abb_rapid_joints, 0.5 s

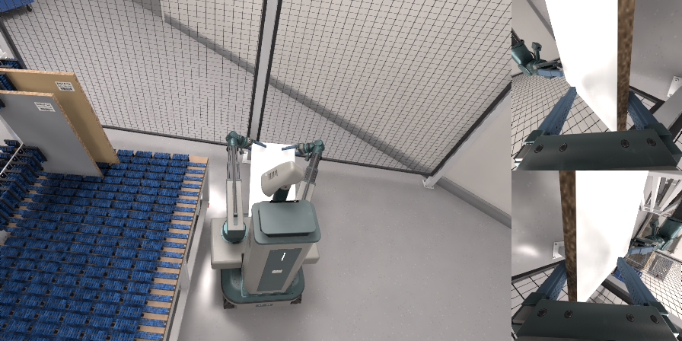R joints 25 94 108 59 -98 -19, 652 -223 372, 23 83 -51, -11 54 83, 80. L joints -2 112 112 60 -87 -13, 683 -52 373, 3 -86 -51, 23 50 -83, 80. Torso joints 6. Camera -801 306 2076, 60 -14 -79, -10 -99 10
T_ROB_R: MoveAbsJ [24.6,93.8,107.8,58.8,-97.9,-19.5], vmax, fine, tool0;
T_ROB_R: g_MoveTo 80.0;
T_ROB_L: MoveAbsJ [-1.5,112.1,112.0,59.6,-86.7,-12.8], vmax, fine, tool0;
T_ROB_L: g_MoveTo 80.0;
Set_torso [6.1];

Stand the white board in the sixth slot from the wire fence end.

T_ROB_R: MoveAbsJ [25.3,88.7,102.5,67.0,-98.3,-21.6], vmax, fine, tool0;
T_ROB_R: g_MoveTo 72.0;
T_ROB_L: MoveAbsJ [-1.1,102.9,102.8,67.5,-85.7,-16.6], vmax, fine, tool0;
T_ROB_L: g_MoveTo 70.7;
